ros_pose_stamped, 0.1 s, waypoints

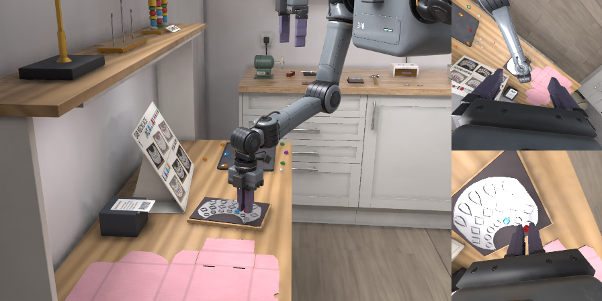R 455 -43 58, 0 0 -100, -61 79 0, 12. L 316 -57 539, 0 0 -100, 0 100 0, 94. Base. Camera 917 1258 709, -28 -90 -32, -95 30 -1
right_pose: {position: {x: 0.4546, y: -0.0429, z: 0.0578}, orientation: {x: 0.322, y: -0.947, z: 0.002, w: 0.001}}
right_gripper: {position: 0.0125}
left_pose: {position: {x: 0.3156, y: -0.0565, z: 0.5395}, orientation: {x: 0.000, y: 1.000, z: 0.001, w: 0.000}}
left_gripper: {position: 0.0940}
base: {forward: 0.0000, left: 0.0000, turn_left: 0.000}

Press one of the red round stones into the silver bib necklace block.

right_pose: {position: {x: 0.4554, y: -0.0399, z: 0.0538}, orientation: {x: 0.322, y: -0.947, z: 0.001, w: 0.001}}
right_gripper: {position: 0.0000}
left_pose: {position: {x: 0.3155, y: -0.0565, z: 0.5388}, orientation: {x: 0.000, y: 1.000, z: 0.000, w: 0.000}}
base: {forward: 0.0001, left: 0.0002, turn_left: 0.000}
